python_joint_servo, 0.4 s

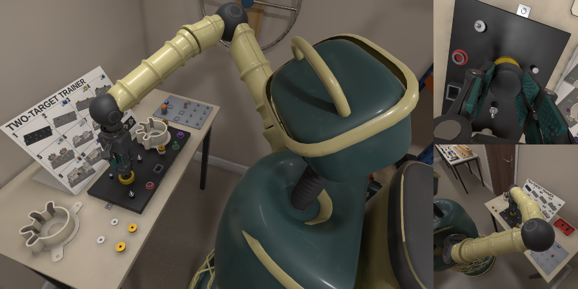R joints 128 25 63 117 -62 -68 -25, 591 23 103, 0 0 -100, 97 22 0, 41. Torso joints 421. Base. Camera 101 324 737, 31 -64 -70, -85 -51 9
arm.servo_j([2.235, 0.437, 1.093, 2.036, -1.081, -1.195, -0.438])
arm.gripper.move(0.041)
torso.move(0.421)
base.move(0.000, 0.000, 0.000)

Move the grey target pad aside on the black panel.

arm.servo_j([2.233, 0.442, 1.088, 2.027, -1.081, -1.197, -0.451])
arm.gripper.move(0.032)
